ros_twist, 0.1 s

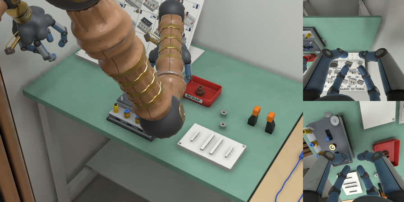R 589 -39 111, 0 0 -100, 63 -78 0, 37, tips 0 -29 179, 29 0 179, 0 28 179, -28 0 179. L 380 304 221, 46 6 -88, -72 61 -33, 50, tips 0 35 179, 35 0 179, 0 -35 179, -34 0 179. Base. Camera -348 -800 1102, 56 50 -66, 67 -74 0

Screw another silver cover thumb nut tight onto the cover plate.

right_twist: {linear: {x: 0.052, y: -0.127, z: -0.003}, angular: {x: 0.03, y: -0.02, z: 0.66}}
right_gripper: {position: 0.038}
right_thumb: {thumb_x: 0.000, thumb_y: 0.000, thumb_z: 0.000}
right_index: {index_x: 0.000, index_y: 0.000, index_z: 0.000}
right_middle: {middle_x: 0.000, middle_y: 0.000, middle_z: 0.000}
right_ring: {ring_x: 0.000, ring_y: 0.000, ring_z: 0.000}
left_twist: {linear: {x: 0.000, y: 0.000, z: 0.000}, angular: {x: 0.00, y: 0.00, z: 0.00}}
left_gripper: {position: 0.049}
left_thumb: {thumb_x: 0.000, thumb_y: 0.000, thumb_z: 0.000}
left_index: {index_x: 0.000, index_y: 0.000, index_z: 0.000}
left_middle: {middle_x: 0.000, middle_y: 0.000, middle_z: 0.000}
left_ring: {ring_x: 0.000, ring_y: 0.000, ring_z: 0.000}
cmd_vel: {linear: {x: 0.000, y: 0.000}, angular: {z: 0.00}}
